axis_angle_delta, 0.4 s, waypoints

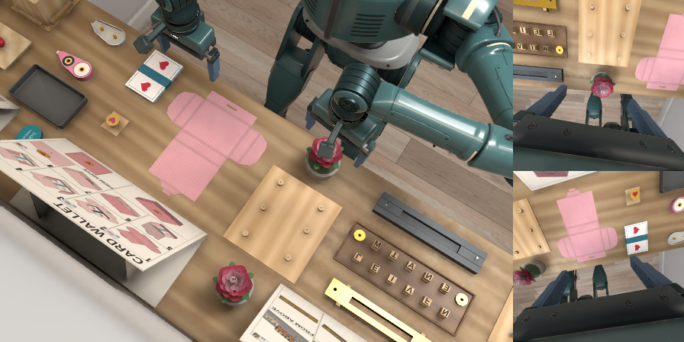R 367 -198 251, 0 0 -100, 0 -100 0, 110. L 341 131 218, 0 0 -100, -13 -99 0, 110. Base. Camera 769 217 1120, -30 -19 -94, -56 83 2

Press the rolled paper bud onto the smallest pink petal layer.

done
